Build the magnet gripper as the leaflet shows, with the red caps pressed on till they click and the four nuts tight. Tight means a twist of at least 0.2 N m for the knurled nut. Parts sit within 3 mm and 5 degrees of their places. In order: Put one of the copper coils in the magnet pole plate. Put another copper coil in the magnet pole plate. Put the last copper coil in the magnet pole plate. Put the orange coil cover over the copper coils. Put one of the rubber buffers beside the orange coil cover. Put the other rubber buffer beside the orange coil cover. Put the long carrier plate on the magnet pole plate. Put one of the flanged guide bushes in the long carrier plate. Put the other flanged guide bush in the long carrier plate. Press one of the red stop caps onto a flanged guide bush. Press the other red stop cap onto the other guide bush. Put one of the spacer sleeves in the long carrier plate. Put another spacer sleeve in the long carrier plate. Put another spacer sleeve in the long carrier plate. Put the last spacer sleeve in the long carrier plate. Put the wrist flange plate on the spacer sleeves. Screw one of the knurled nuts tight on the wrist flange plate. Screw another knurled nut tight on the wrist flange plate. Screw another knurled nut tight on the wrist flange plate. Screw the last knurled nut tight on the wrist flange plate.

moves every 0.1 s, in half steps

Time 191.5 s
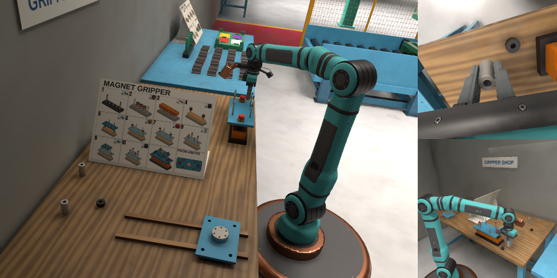C531 R564671639500600501486501401020

R496390402
R495398392
R496404385
R496406383
R494406384498502500500
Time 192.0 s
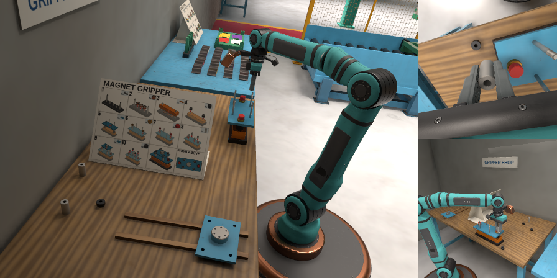C531 R563650618500600501487501401020

R495412390
R496422400
R497446422
R499480450
R500502474
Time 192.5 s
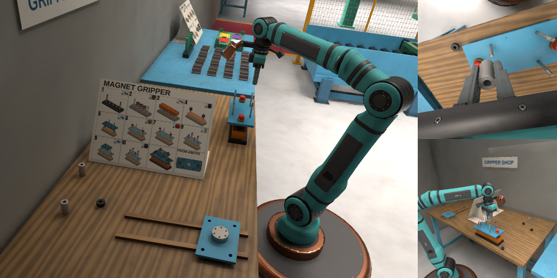C531 R562636599500600501486501401020

R501510490
hold
hold
hold
R500520500
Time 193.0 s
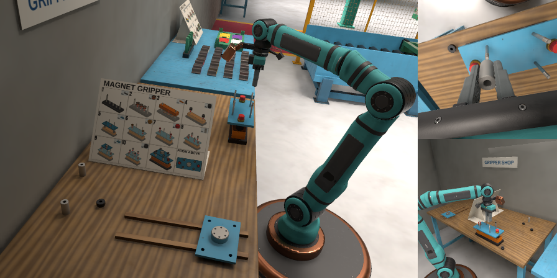C531 R562637598500600500486500401020

R500542502
R498552502
R500550502
R502546500
R502550500
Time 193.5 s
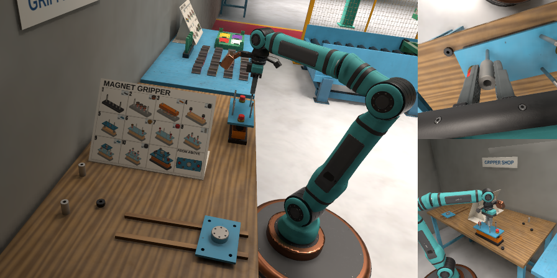C531 R561647598500600500486500401020

R502562498
R502574500
R502576500
R502566500
R502542500
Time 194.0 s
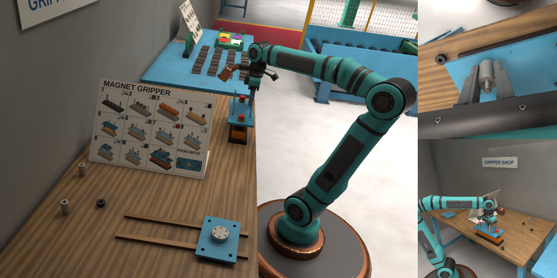C531 R561662598500600500486500401020

hold
R502504500
hold
hold
R502500500500500500522
hold
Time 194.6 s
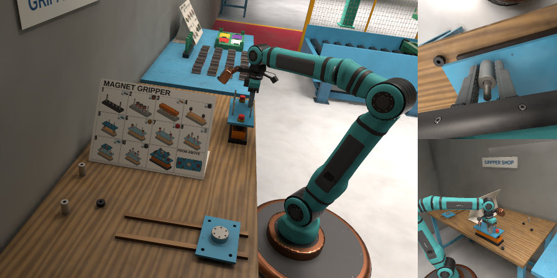C531 R561663598500600500486500401035

hold
hold
R502484500
R502458500
R498432500
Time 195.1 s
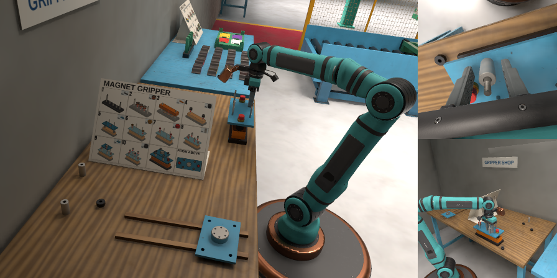C531 R561660598500600500486500401042

R492414499500496500500
R470410502500490500500
R437412509500480500500
R403422516500470500500
R380436522500464500500
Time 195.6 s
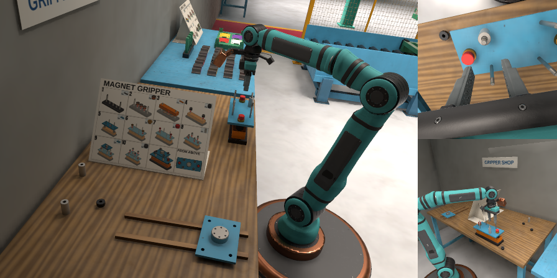C531 R550643600500600500497500400042

R369456525500460500500
R364476530500458500500
R362496534500458500500
R363514538500458502500
R365530541500460502500
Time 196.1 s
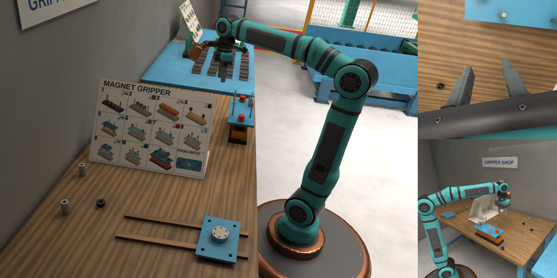C531 R522640606500600501527500404042

R368540542500462502500
R370546542500462500500
R372550541500462500500
R372550541499460502500
R370546541499460502500
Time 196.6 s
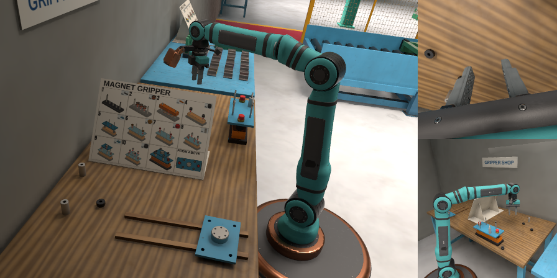C531 R495650615501600500552500415042

R371544541499460502500
R368544541502462501500
R370544539502462501500
R370546538502462501500
R373546541500464500500
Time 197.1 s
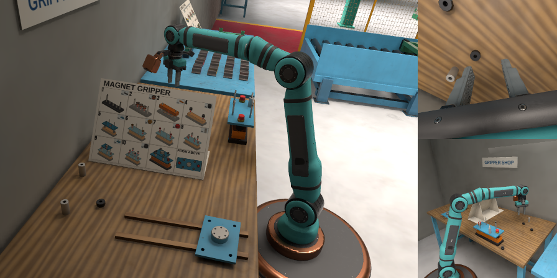C531 R468660624500600500573500432042

R371548542500464500500
R378546540500468500500
R392542535501470502500
R418538527500478503500
R451536516499486503500
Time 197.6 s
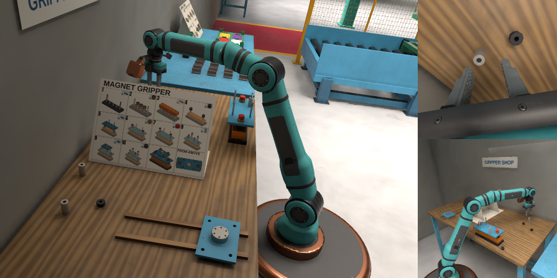C531 R446669632500600500586500449042

R476530507
R491518501
R499506498
hold
hold
hold
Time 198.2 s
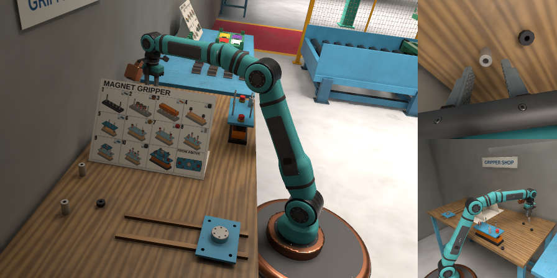C531 R443673632500600500587500450042

R501520502
R500544504
R500564504
R501566502
R502554499
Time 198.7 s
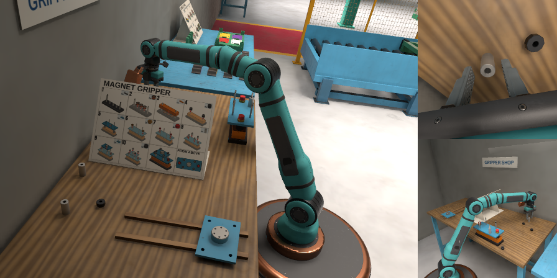C531 R443681633500600500587500450042

R502540499
R501522497
hold
hold
hold
hold
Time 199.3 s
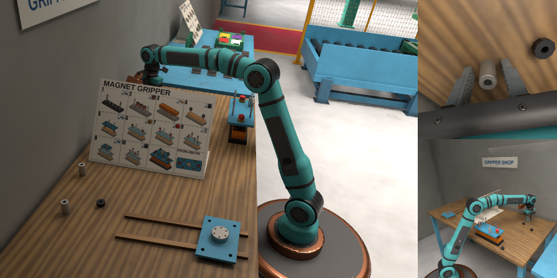C531 R443687633500600500587500450042

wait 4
R503496498502500499460
R503496498502500499460
R503496498500500500466
R502496499
R503488498
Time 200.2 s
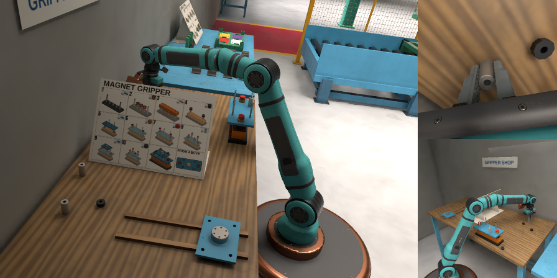C531 R443687633500600500587500450021

R505474497
R523458492
R546446483
R576438475
R598428467
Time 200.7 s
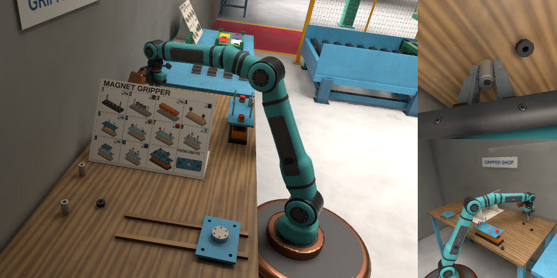C531 R449680631500600500587500450021

R614424462
R621424458
R623426457
R626428458
R628432457
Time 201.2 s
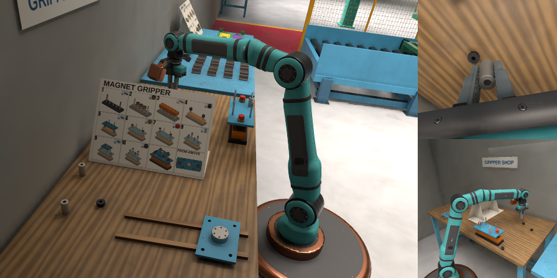C531 R473665623499600500587501450021

R632436457
R631438455
R631438455
R631438455
R631438455
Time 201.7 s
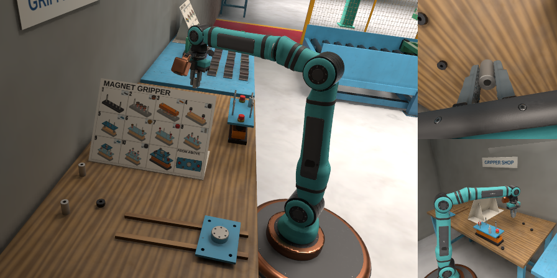C531 R499653615499600500587500450021

R631440455
R631440455
R631440455
R631440455
R625444456
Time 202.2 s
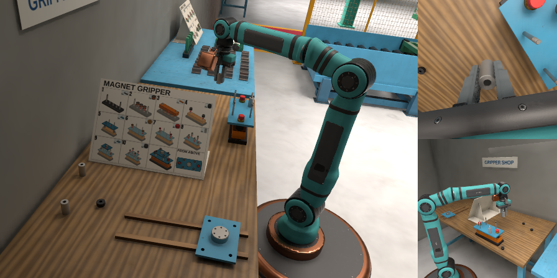C531 R525641606499600500587501450021

R613450461
R589468470
R558494481
R529510490
R511512496
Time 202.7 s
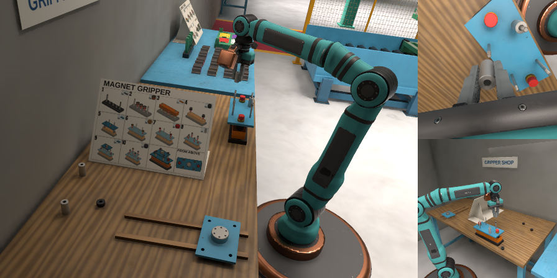C531 R542636600500600500587500450021

hold
hold
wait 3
R503498501
hold
hold
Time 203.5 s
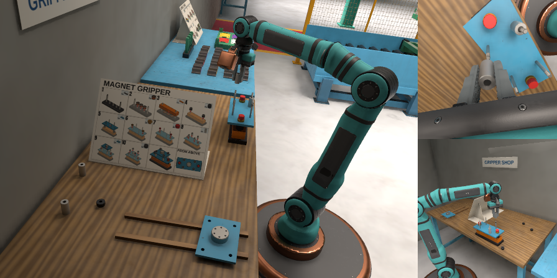C531 R542637600500600500587500450021

hold
hold
R502520496
R503542494
R503552494
R502548496
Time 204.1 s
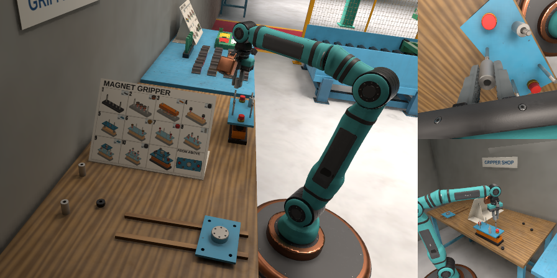C531 R543644600500600500587500450021

R501544497
R502548499
R502562499
R502576499
R502576499
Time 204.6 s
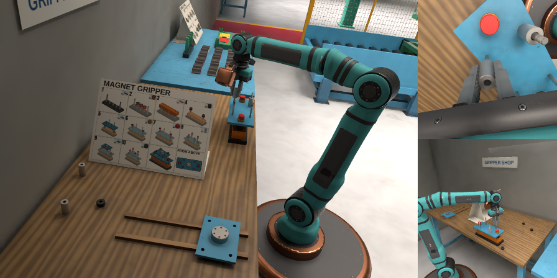C531 R542656600500600500587500450021

R502566499
R502540499
R502520499
hold
hold
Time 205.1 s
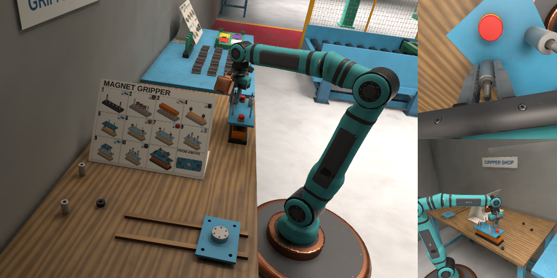C531 R542663600500600500587500450021

R503500498500500500521
hold
hold
R502498499
R502494499
R502470499
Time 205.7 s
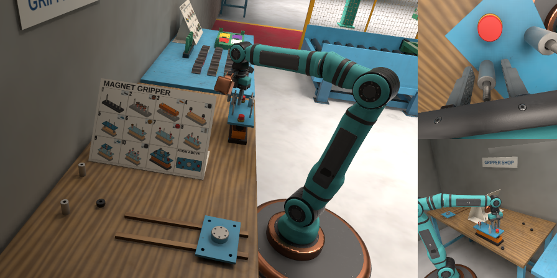C531 R543663599500600500587500450042

R501440497
R497406490500498500500
R490384478
R474380455500496500500
R458390430500494500500
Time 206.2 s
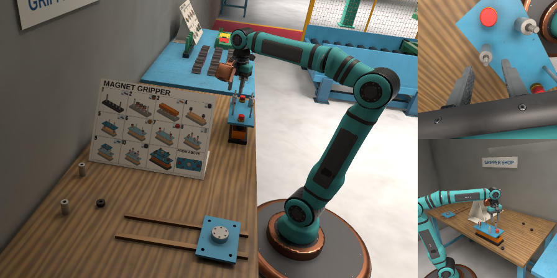C531 R541646597500600500587500451042

R444408408500490500500
R433422395500488500500
R426434390500488500500
R420442391500488500500
R414446393498486501500
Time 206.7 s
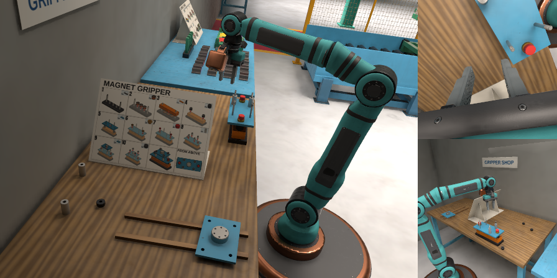C531 R527630577500600501591500458042

R411448394498486501500
R405450395498484501500
R401452398498484501500
R396456401498484501500
R394460403498484501500
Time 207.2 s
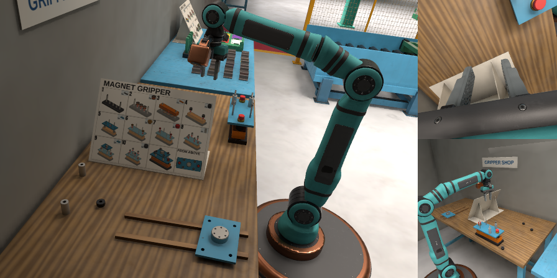C531 R508620557500600501595500467042

R392466402498484501500
R389472403499484503500
R388482404499484502500
R389492404498486501500
R389506402500486500500
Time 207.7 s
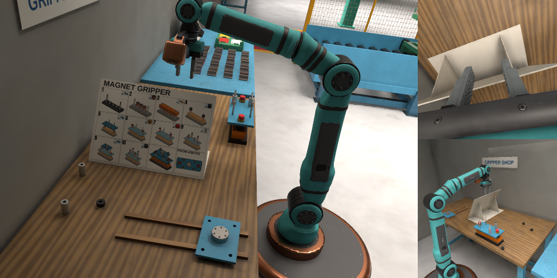C531 R485615537500600501598500478042

R390518402500486500500
R392530402500488500500
R397540405498488500500
R399550407498490502500
R401558410498490502500
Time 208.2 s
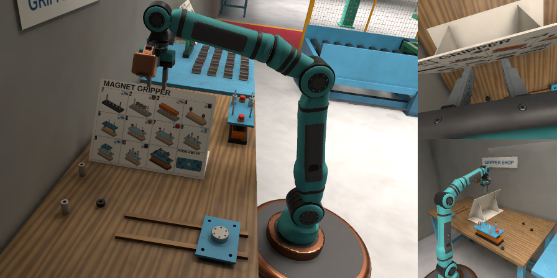C531 R463621518501600501599500487042

R403564412498492502500
R405570413500492500500
R408576416500492500500
R409582421500492500500
R411584424
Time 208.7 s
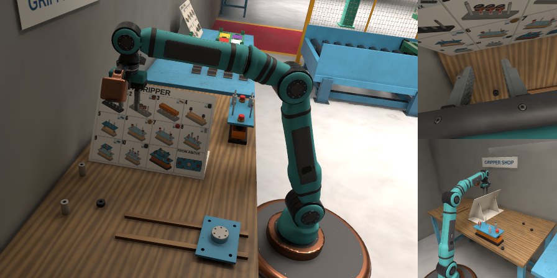C531 R443636500501600501600499492042

R412588427498494502500
R413590428498494502500
R413592431498494502500
R414594433500494500500
R415594436
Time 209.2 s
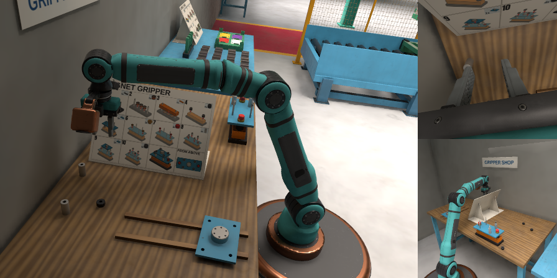C531 R425655486500600501600500496042

R424588443500496500500
R434578452
R457564467498498502500
R476550483
R492532494
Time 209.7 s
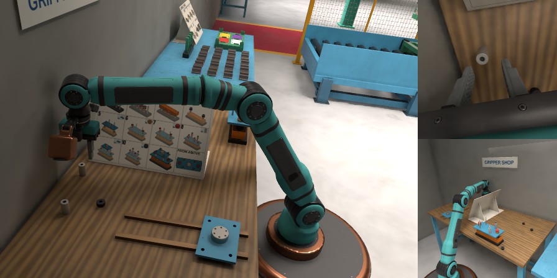C531 R412671476500600501600500498042

hold
hold
hold
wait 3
R502496504
hold
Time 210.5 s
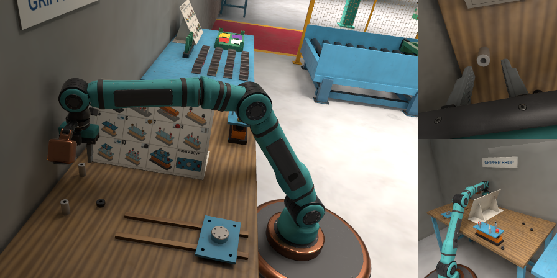C531 R412673476500600500600500498042

hold
hold
hold
R496518506
R490540508
R490562508
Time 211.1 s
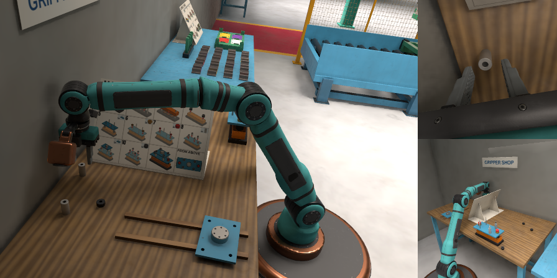C531 R411677477500600500600500498042

R494566506
R500554504
R502540502
R502522502
hold
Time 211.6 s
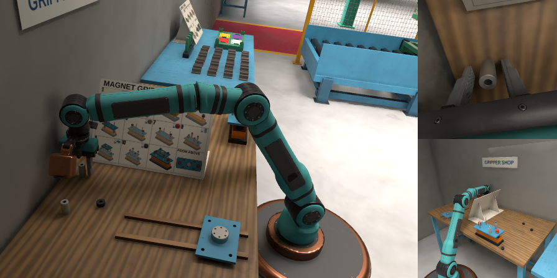C531 R410687477500600500600500498042

hold
hold
R502496500500500500460
R502496500500500500460
R502496500500500500460
R502498502500500500479
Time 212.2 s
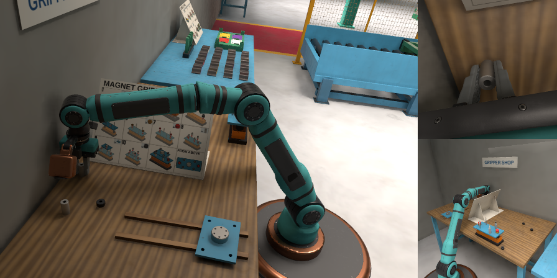C531 R410687477500600500600500498020

R502494502
R504482504500498500500
R510466508
R528446517500494500500
R548432531500490500500
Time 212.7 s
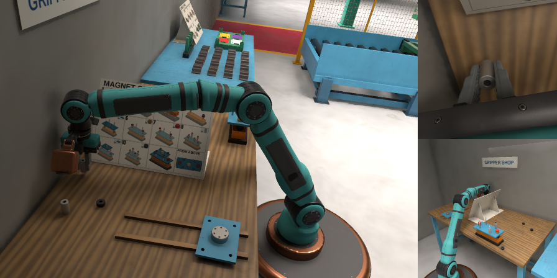C531 R412682479500600500600500500020

R570418543500486500500
R584406553500484500500
R592402557500484500500
R595400557500482500500
R596400558500482500500
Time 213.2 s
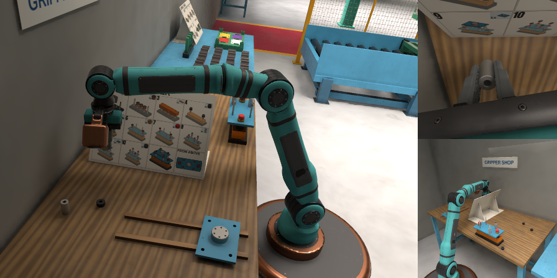C531 R429664489499600500599501512020

R596398558500482498500
R597398557500482498500
R598398558500482498500
R597398559500484500500
R598398558500484500500
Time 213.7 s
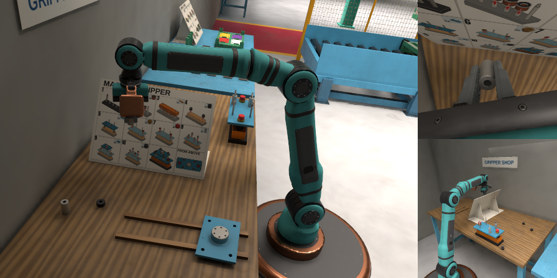C531 R449643501500600500597501524020

R597400558500482500500
R600402559501482498500
R601406561501482498500
R604410563503482499500
R606418567503482499500
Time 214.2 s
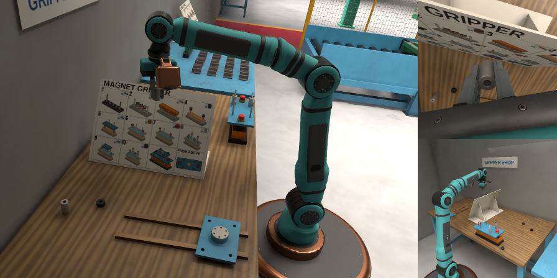C531 R469624513500600500593500537020

R610424572502482501500
R611440578500482500500
R614456583500482500500
R615478590501482498500
R614496594501482498500
